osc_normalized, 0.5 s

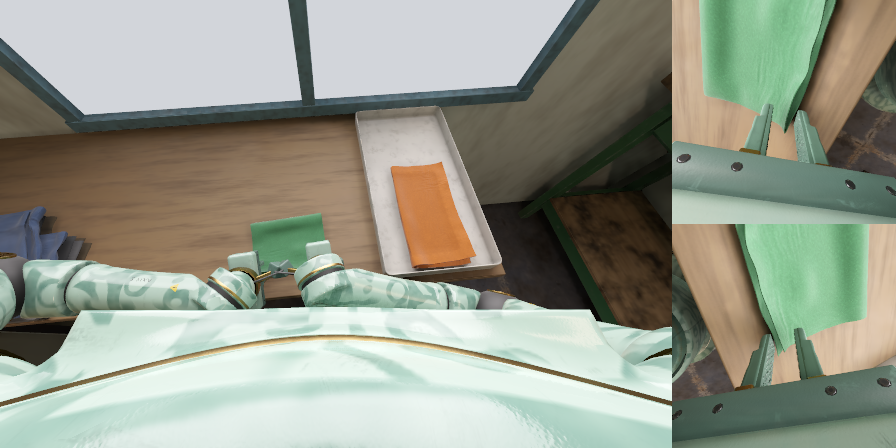R 293 37 812, 43 9 -90, 89 15 43, 24. L 271 178 811, 44 5 -90, -89 -14 -44, 26. Base. Head 0 64. Camera 117 0 1385, 44 0 -90, 0 -100 0

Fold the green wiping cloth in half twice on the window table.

[-0.016, -0.008, 0.205, -0.051, 0.337, -0.007, 0.18, -0.020, -0.003, 0.207, -0.056, 0.327, -0.001, 0.18, 0.000, 0.000, 0.000, 0.000, 0.000]
